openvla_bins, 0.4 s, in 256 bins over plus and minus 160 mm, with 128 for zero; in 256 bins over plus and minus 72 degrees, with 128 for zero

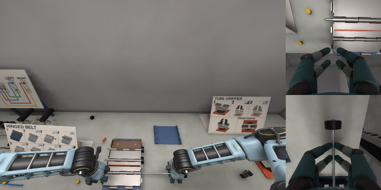R 168 439 573, 1 75 66, -2 66 -75, 2, tips 19 -9 130, 19 9 130, -19 9 130, -19 -9 130. L -210 400 504, 1 77 64, 100 0 -1, 14, tips 19 15 131, 19 -15 131, -19 -15 131, -19 15 131. Base. Camera 770, 0 -75 -66

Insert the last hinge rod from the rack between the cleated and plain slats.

120 128 128 128 128 128 0 128 128 128 128 127 127 128 127 127 128 127 129 128 128 128 128 128 128 32 128 128 128 128 128 128 128 128 128 128 128 128 128 128 128
